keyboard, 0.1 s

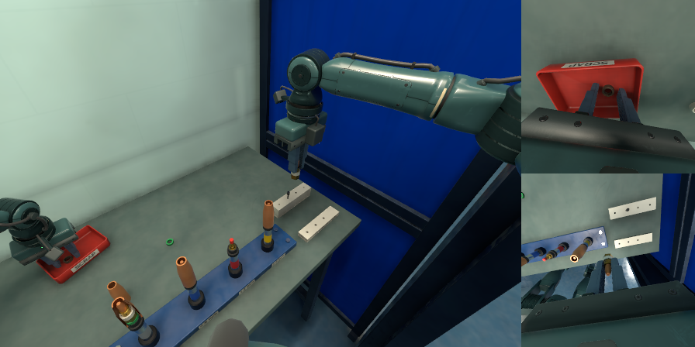R 83 332 432, -1 100 0, 73 1 68, 13. L -524 580 343, -8 99 11, -75 1 -66, 34. Base. Camera 599, 0 64 77, 100 0 0

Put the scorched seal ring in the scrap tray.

R> x7 L> r3
